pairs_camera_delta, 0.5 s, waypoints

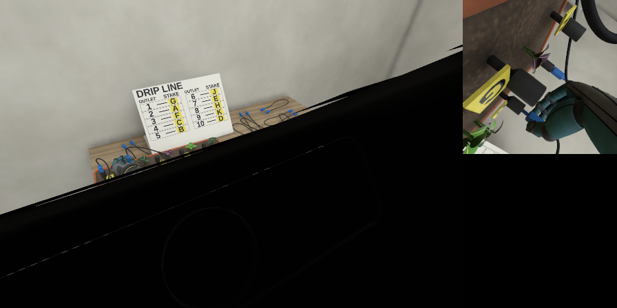R -364 20 869, -3 -45 89, -100 3 -2, 7, tips 13 30 104, 17 50 105, 3 49 105. Base. Camera 1544, 0 -78 -63

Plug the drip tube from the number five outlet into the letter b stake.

position x=+0 y=+4 z=+3 grip=-7 thumb thumb_x=+0 thumb_y=+15 thumb_z=-5 index index_x=+0 index_y=-8 index_z=-2 middle middle_x=+0 middle_y=-7 middle_z=-3 | base forward=+0 left=+0 turn_left=+0.0
